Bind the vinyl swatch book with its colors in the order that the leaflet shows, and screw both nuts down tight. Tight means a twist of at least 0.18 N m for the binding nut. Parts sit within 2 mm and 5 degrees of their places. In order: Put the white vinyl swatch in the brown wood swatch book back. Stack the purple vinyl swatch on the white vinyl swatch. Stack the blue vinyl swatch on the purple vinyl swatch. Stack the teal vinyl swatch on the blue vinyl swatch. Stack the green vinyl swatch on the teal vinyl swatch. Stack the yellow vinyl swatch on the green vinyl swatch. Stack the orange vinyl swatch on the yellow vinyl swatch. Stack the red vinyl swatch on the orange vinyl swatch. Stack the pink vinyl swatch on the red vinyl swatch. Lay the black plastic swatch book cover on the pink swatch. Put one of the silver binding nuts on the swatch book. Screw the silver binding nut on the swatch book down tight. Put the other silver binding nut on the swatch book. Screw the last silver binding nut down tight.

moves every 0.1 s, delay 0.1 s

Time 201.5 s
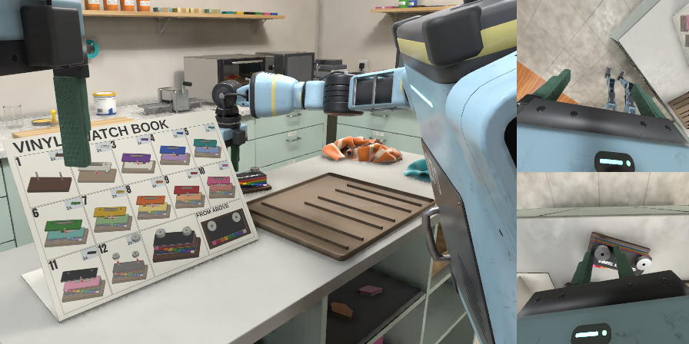C517 R480595547500600499556501583038e552537518 L458527327499600500519500598110e516466275

hold
R500500500
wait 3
R500501500
R500504500
R501506501500512500500
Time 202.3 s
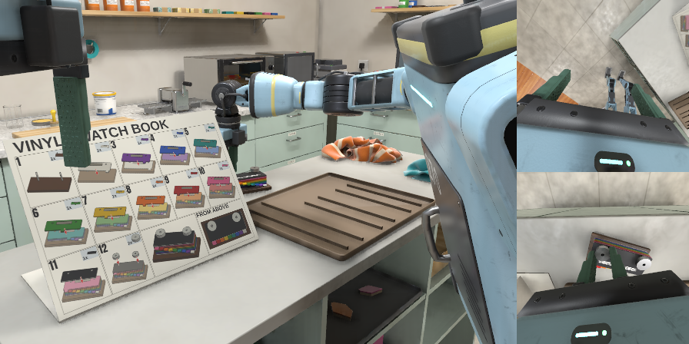C517 R480595547500600499556501583024e551537517 L458526327499600500519500598110e516466275

R501506501500534500500
R501506501500549499500
R501506501499554499500
R501506501499555499500
R501506501500556499500
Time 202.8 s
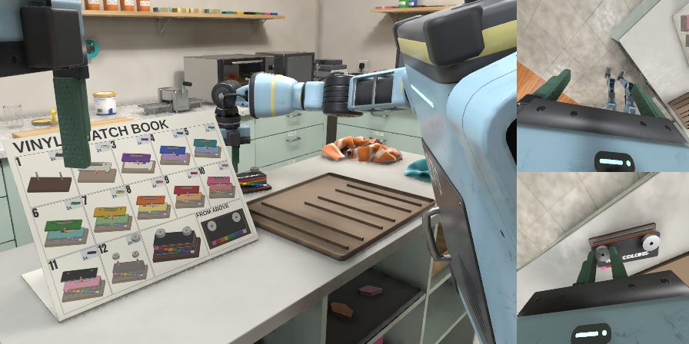C517 R480595547499600499597501524024e551538517 L458527327499600500519500598110e515466275

R502507501500555499500
R502507501500555499500e501508499
R502507501500555499500
R503506501499555499500
R503506501499555499500
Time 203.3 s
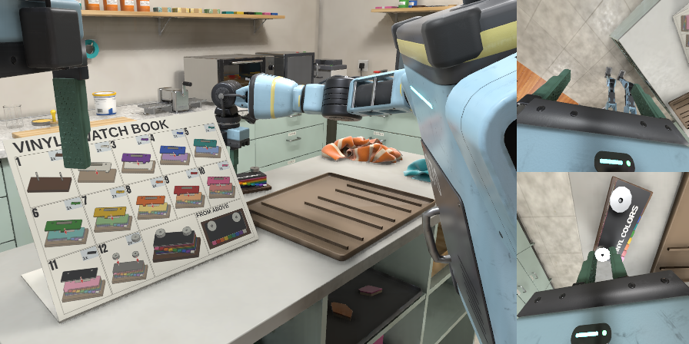C517 R480595547499600500570501429024e551540517 L458527327499600500519500598110e515466275

R503506501499555499500
R503506501499555498500
R503507500499555498500
R503507499499556498500
R503507499499555498500
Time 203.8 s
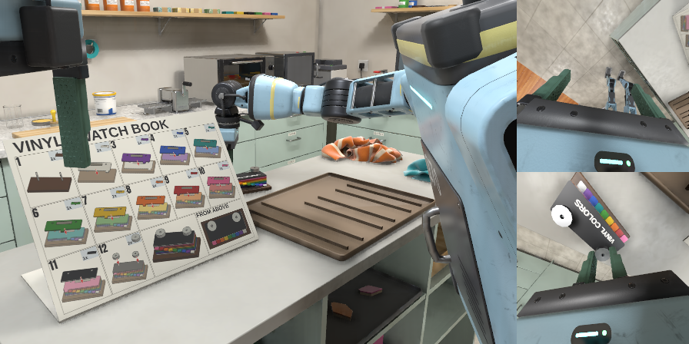C517 R480595548498600500474500403024e551541516 L458527327499600500519500598110e516466275

R503507499499555498500
R502507499499555498500
R502506498499555499500
R502506498499555499500
R502506498498555499500
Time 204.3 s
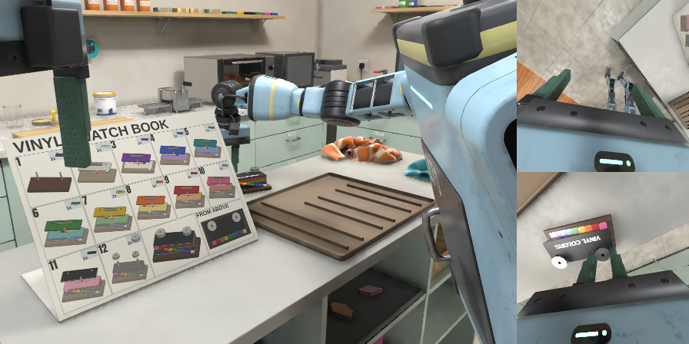C517 R480595548499600500404499474024e551542516 L458527327499600500519500598110e515466275

R502506498499555499500
R502506498499555499500
R502506498499555499500
R501506498499555499500
R501506498498554499500
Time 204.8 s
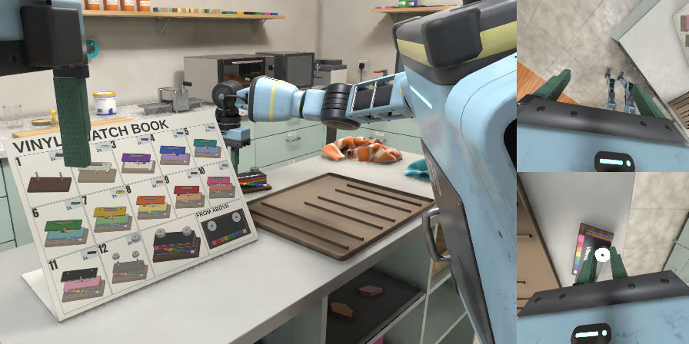C517 R480595548499600500428499570024e551544515 L458527327499600500519500598110e516466275

R501506498498554499500e498508496
R501506498499555499500e498509495
R501506499499543499500
R501506499499521499500
hold
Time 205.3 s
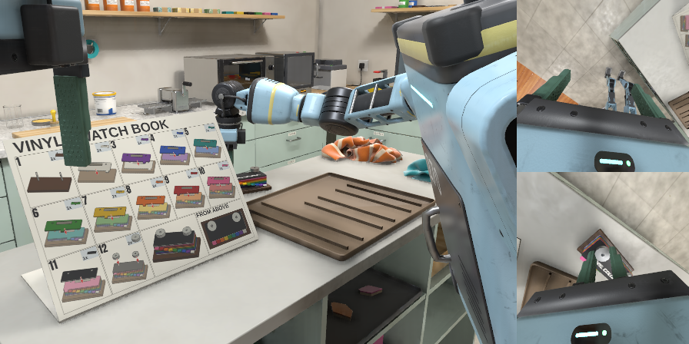C517 R480595547499600500509500600024e550546514 L458526327499600500519500598110e516466275

hold
R501506499499500499515
R501506499499500499514
hold
hold
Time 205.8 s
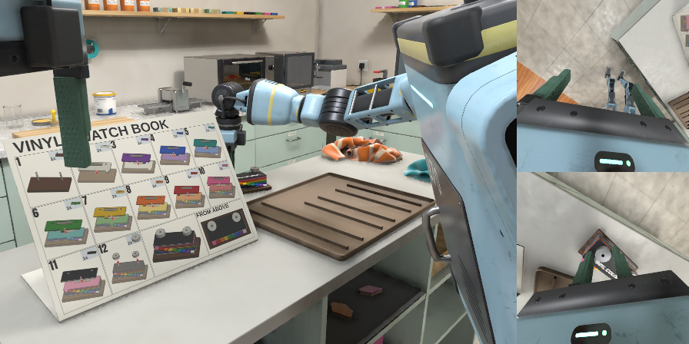C517 R481597547500600499510501599038e550547514 L458527327499600500519500598110e516466275

R500499500
R500497500
R500496500500496500500
R500497500501477500500
R500499500501457500500
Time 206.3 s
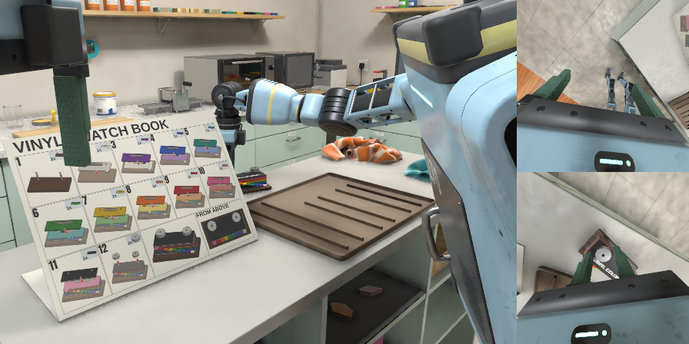C517 R481595547500600499503501600038e550546514 L458526327499600500519500598110e516466275

R500500500500448501500
R500500500500447501500
R500500500500446500500
R500500500500446500500
R500500500500446500500
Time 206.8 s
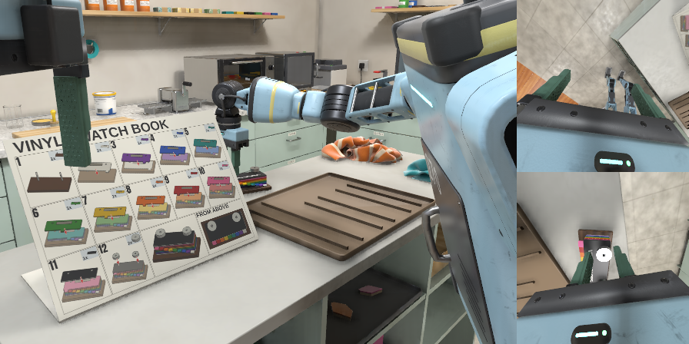C517 R481595547500600499418500558038e551543515 L458526327499600500519500598110e516466275

R500500500500446500500
R500501500500446500500
R500501500500446501500
R500500500500447501500
R501500500500447500500
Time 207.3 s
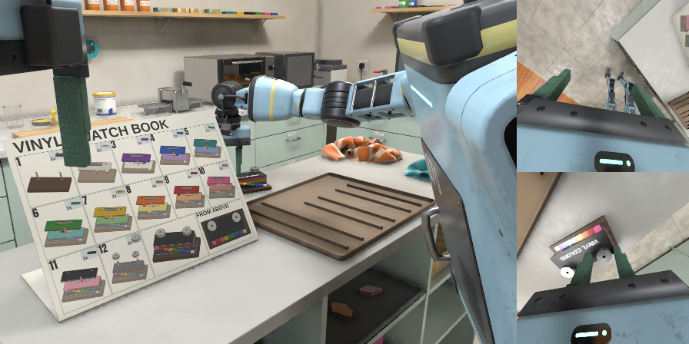C517 R481595547500600499409499460038e551542516 L458526327499600500519500598110e516466275

R500500500501446500500
R500500500500446501500
R500500500500446501500
R499500500500446500500
R499500500500446500500
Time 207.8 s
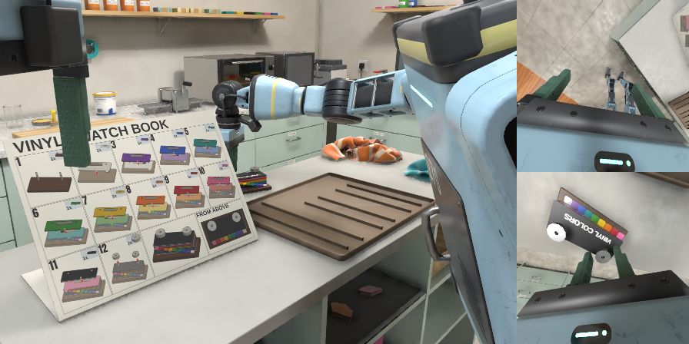C517 R481595547500600500487500401038e551540517 L458526327499600500519500598110e516466275

R499500500500446500500
R500500500500446501500
R501500500500446501500
R501500500500446500500
R500500500500447500500
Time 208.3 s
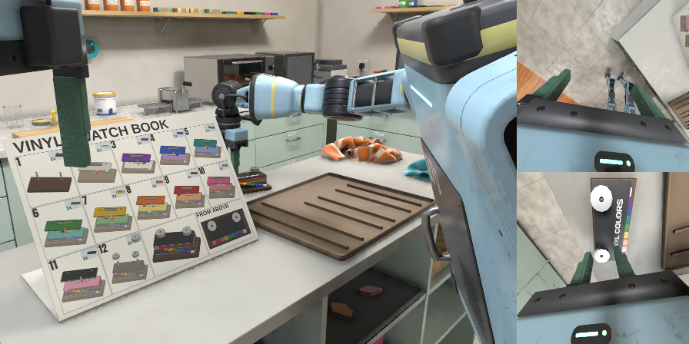C517 R481595547499600500579500438038e552539517 L458526327499600500519500598110e516466275

R499500500500447500500
R500500500500446500500
R500500500500446501500
R500500500500446501500
R500500500501446500500
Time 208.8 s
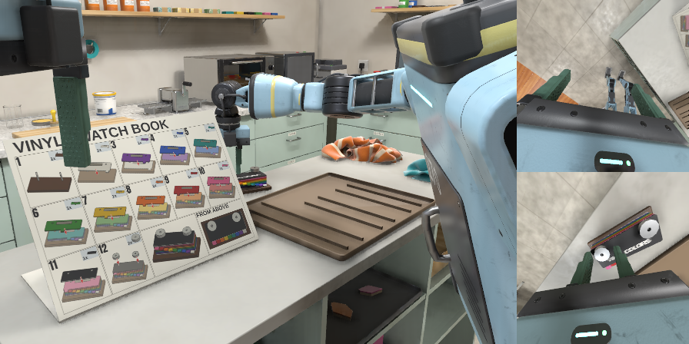C517 R480595547499600499594501535038e552538517 L458527327499600500519500598110e516466275

R500500500501450500500
R500500501500469500500
hold
R500500499500498500500
R500500499500500500500
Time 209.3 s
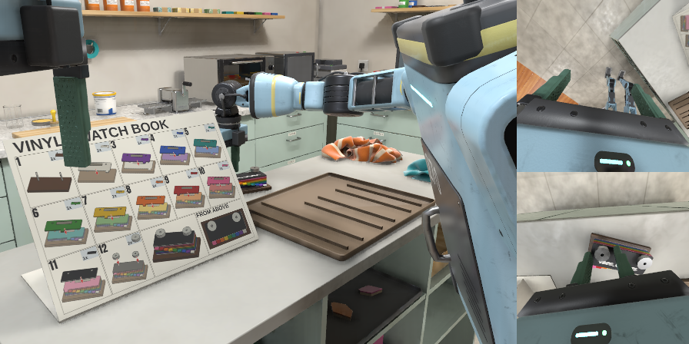C517 R480595547499600500559501581038e552537517 L458527327499600500519500598110e516466275

hold
hold
R500500500500500500462
hold
hold
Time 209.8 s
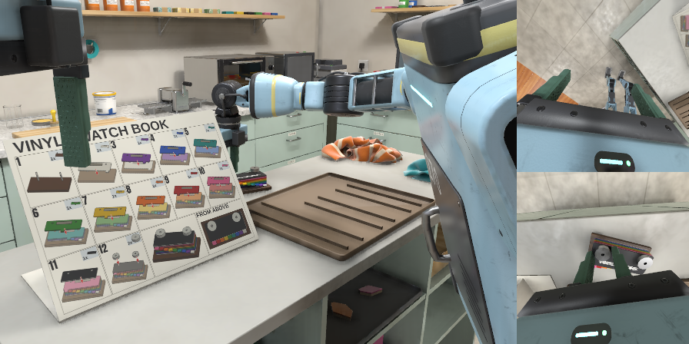C517 R480595547499600500559501581026e552537517 L458527327499600500519500598110e516466275

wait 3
R500501500
R500503500
R499505500500504500500
R499506500500523500500
R500506500499543500500
R500505501499552499500
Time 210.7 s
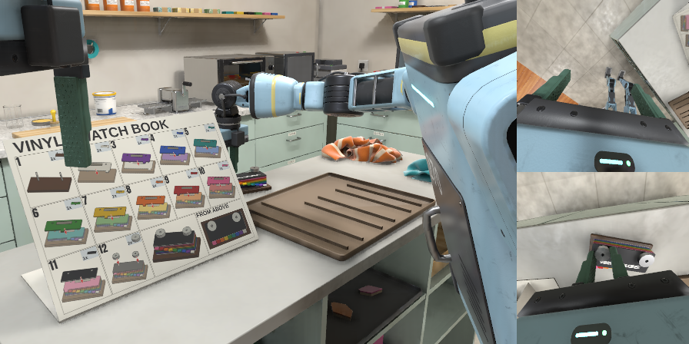C517 R480595547499600500576501565024e552538517 L458527327499600500519500598110e516466275

R500505501499554499500
R500505501500555500500
R500505501500555500500
R501505501499555499500
R501505501499555499500
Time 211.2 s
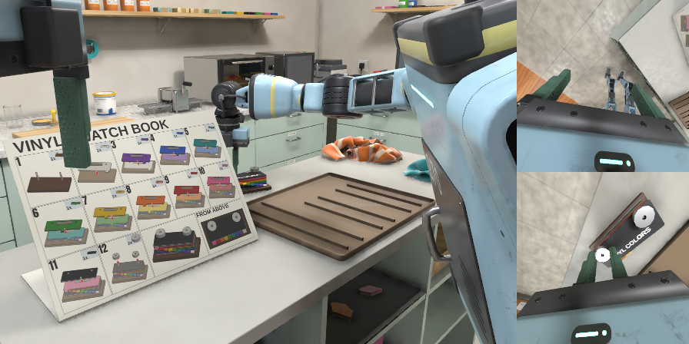C517 R480595547499600500595501469024e551539517 L458527327499600500519500598110e516466275

R502505501500555499500
R502505500500555499500
R502505500499555499500
R503505500499554499500
R503505499499554499500
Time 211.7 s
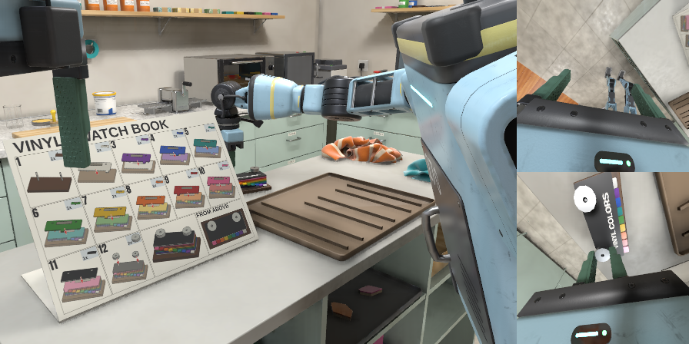C517 R480595547499600500523500403024e551540517 L458527327499600500519500598110e516466275

R504505499499555499500e501508499
R504505499499555499500
R503504499499555499500
R503504500499554499500
R502504500499554499500
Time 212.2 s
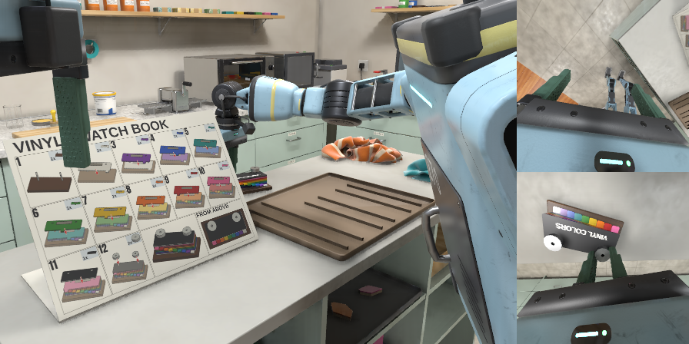C517 R480595547499600500428499430024e551542516 L458527327499600500519500598110e516466275

R502504500499555499500
R501505499499555499500
R501504499499555499500
R501504500499554499500
R500504500499554500500
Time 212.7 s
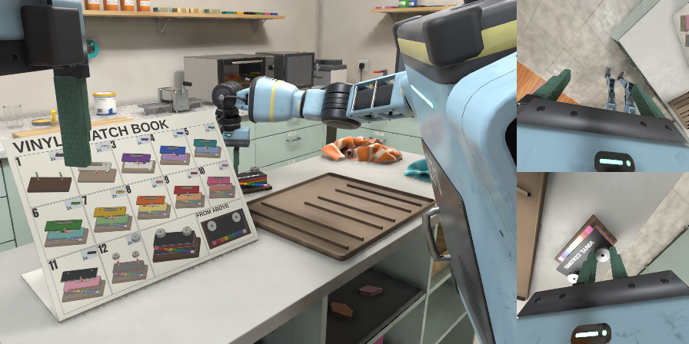C517 R481595547500600500403499526024e551543515 L458526327499600500519500598110e516466275

R500504500499555500500
R500504500499555500500
R500504500499555500500
R500504500499555500500
R499504500499551500500
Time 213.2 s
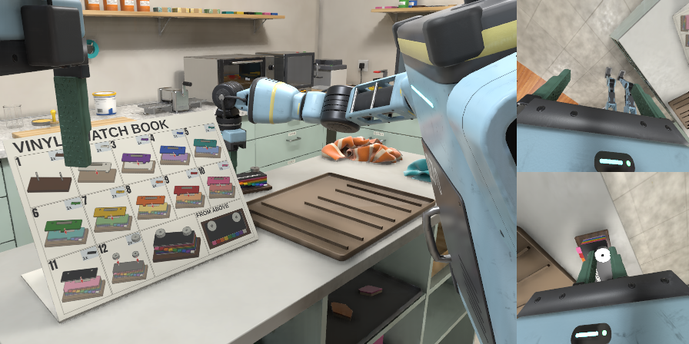C517 R481596547499600500472500596024e551545515 L458526327499600500519500598110e516466275

R499504500499532500500
hold
R499504500500502500500
hold
hold
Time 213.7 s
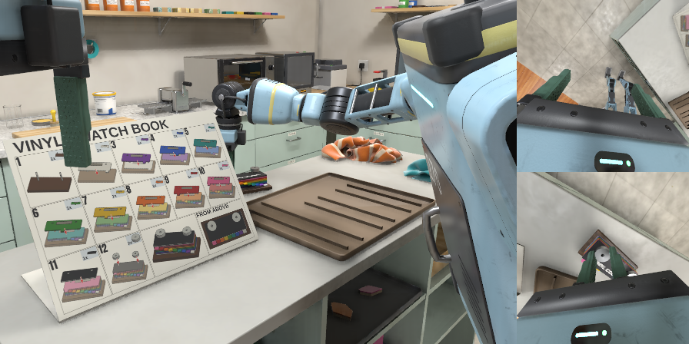C517 R481596547499600500510500599024e550546514 L459526327499600500519500598110e516466275

R499504500500500500514
hold
hold
hold
hold
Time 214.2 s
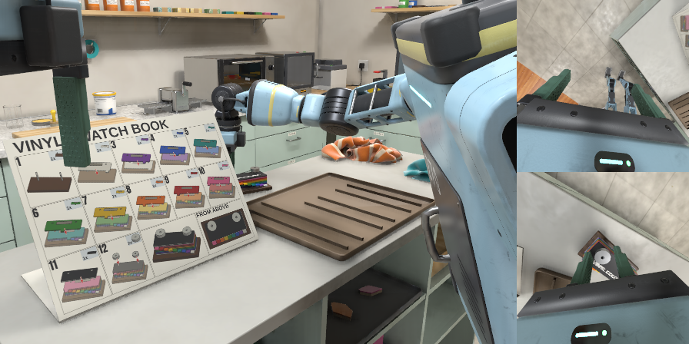C517 R480597547499600500510500599038e550546514 L458526327499600500519500598110e516466275

R500497500
R500496500500496500500
R500497500500477500500
R500499500500457500500
R500500501500448500500
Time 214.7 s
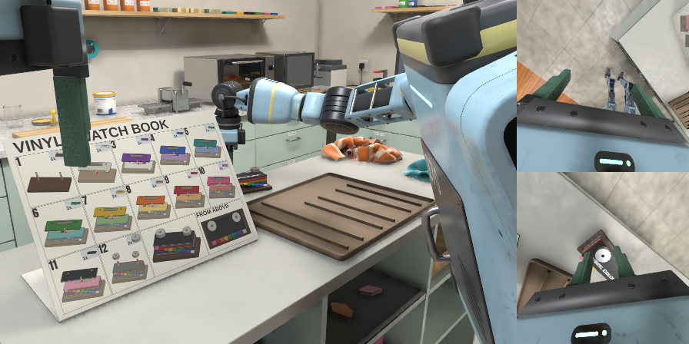C517 R480595547499600499476500597038e551545515 L458526327499600500519500598110e516466275

R500500501500447500500
R501500501500447500500
R501500500500446500500
R500500500500446501500
R499501500500446501500
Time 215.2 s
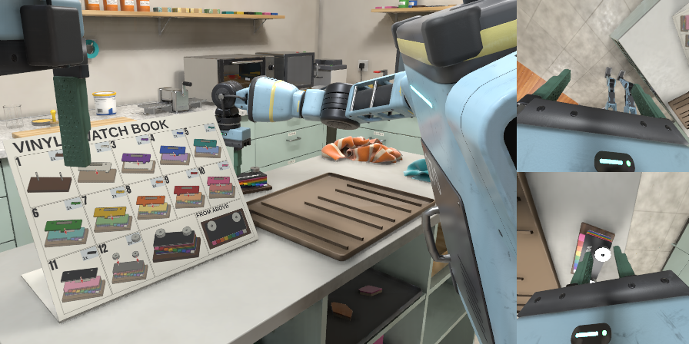C517 R481595547500600499405500530038e551543516 L458526327499600500519500598110e516466275

R499501500501446500500
R500500500501446500500
R500500500500446500500
R500500500500446500500
R500501500500446501500
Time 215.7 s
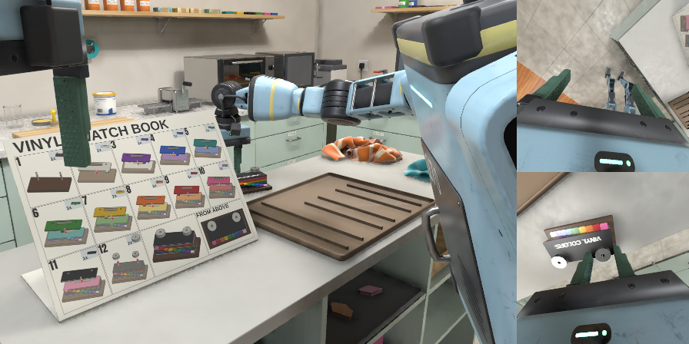C517 R480595547500600500425500434038e551541516 L458526327499600500519500598110e516466275

R501500500500446501500
R501500500500447500500
R500500500500446500500
R499501500500446500500
R500501500500446500500
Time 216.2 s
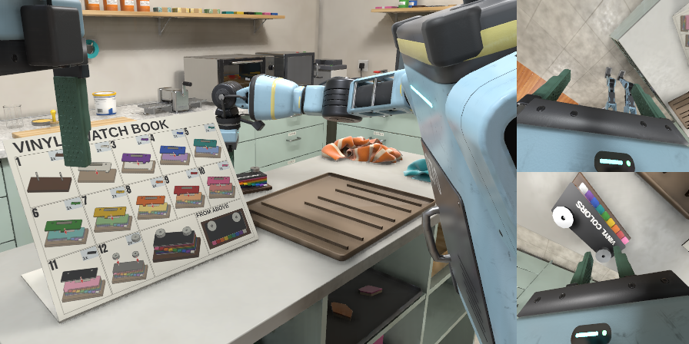C517 R480595547500600500518500402038e551540517 L458527327499600500519500598110e516466275

R500500500500446501500
R499499500500446501500
R499499500500447500500
R500500500500446500500
R500501500500446500500
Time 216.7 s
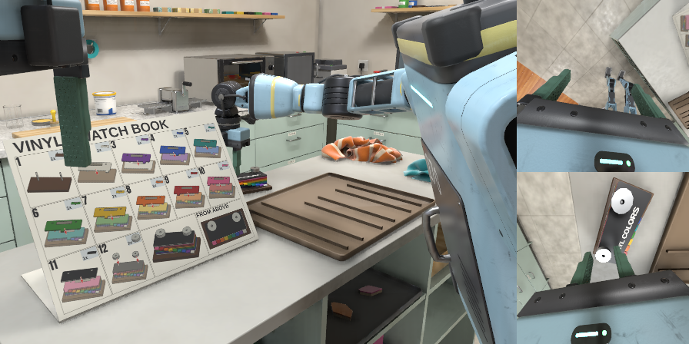C517 R480595547500600499594500465038e551538517 L458527327499600500519500598110e516466275

R500501500500446500500
R500500500500446501500
R501500501500447501500
R500500501500447500500
R499500500501450500500
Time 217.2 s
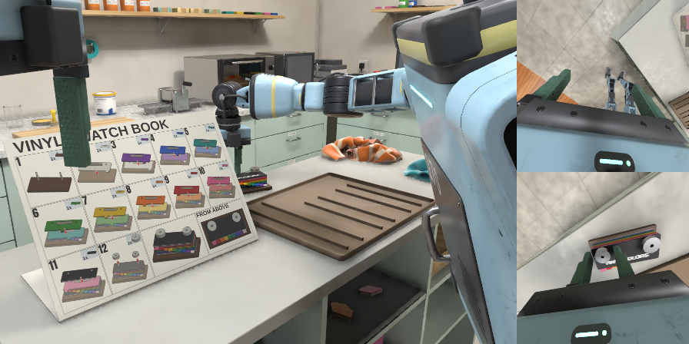C517 R480595547499600499579501561038e551537517 L458526327499600500519500598110e516466275

R500500499500469500500
R501500499500489500500
R500500500
hold
hold
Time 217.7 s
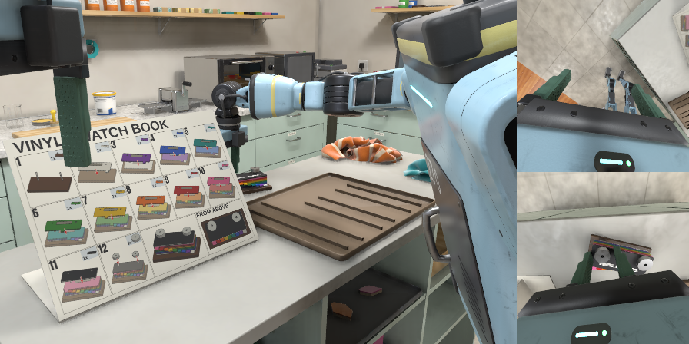C517 R480595547499600500559501581038e551537517 L458527327499600500519500598110e516466275

hold
R500500500500500500462
hold
hold
hold
hold
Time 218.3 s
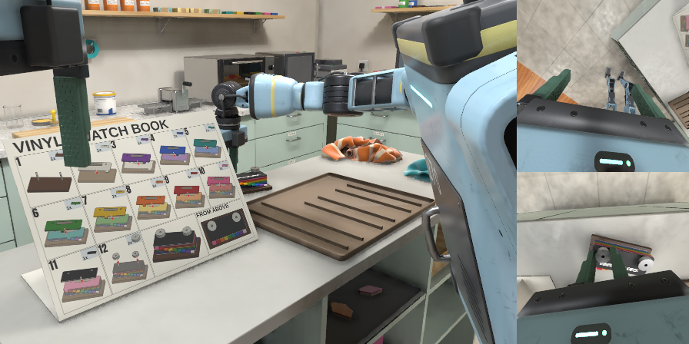C517 R480595547499600499559501581026e551537517 L458527327499600500519500598110e516466275

hold
R500501500
R500503500
R500505499500504500500
R500506499500523500500
R500506499499543499500
R500505499499552499500
R500504499500554500500
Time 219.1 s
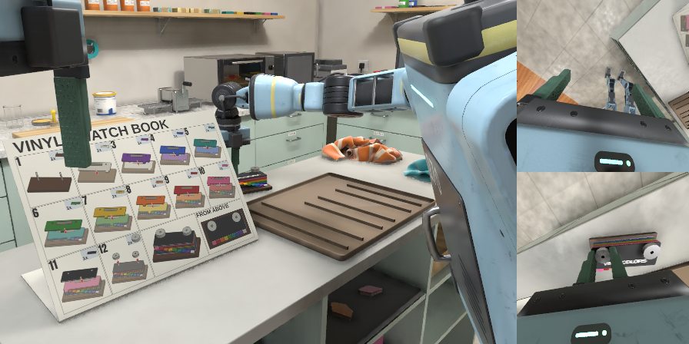C517 R480596547499600500592501540024e551538517 L458527327499600500519500598110e515466275

R500504499500555500500
R500504499499555499500
R500503499499554500500
R500503499499554500500
R500503499499555499500
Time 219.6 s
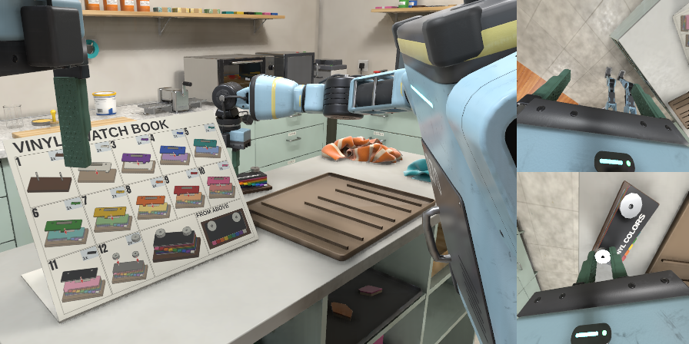C517 R480596547499600500581501442024e552539517 L458527327499600500519500598110e516466275

R499503499499555499500
R499503499500554500500e499507498
R499503499500554500500
R499503499499555500500
R499503499499555500500
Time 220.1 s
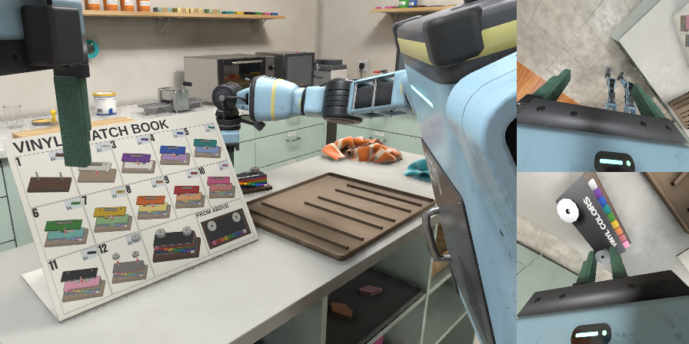C517 R480596547500600500492500400024e551541516 L458526327499600500519500598110e516466275

R499503499499554500500
R500503499499554500500
R500503500499555500500
R500503500499555499500
R500502500499555499500
